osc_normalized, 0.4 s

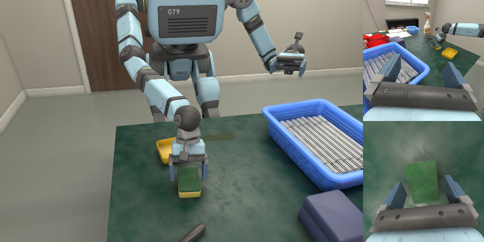R 873 -133 44, 36 -4 -93, -10 -99 0, 86. L 583 295 234, 77 -63 -7, -64 -76 -13, 94. Camera 1394 -244 604, -81 14 -57, 16 99 1

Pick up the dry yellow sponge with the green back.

[0.036, -0.002, -0.089, 0.000, 0.000, 0.000, -0.83, 0.000, 0.000, 0.000, 0.000, 0.000, 0.000, -1.00]
